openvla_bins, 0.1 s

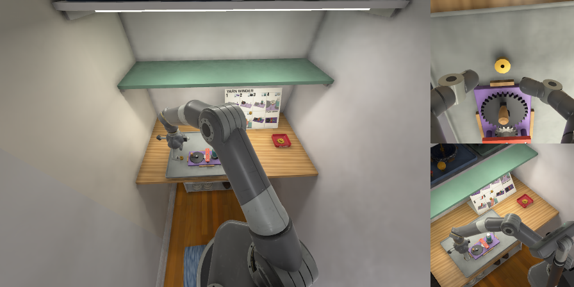R -220 61 894, 0 66 75, 7 -75 66, 50, tips 0 -42 168, 30 122 160, 0 31 160, -30 121 160. Base. Camera 786, 0 -66 -75

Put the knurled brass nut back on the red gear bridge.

127 128 128 128 128 128 64 128 130 129 128 128 128 128 128 128 128 128 128 128 128 128
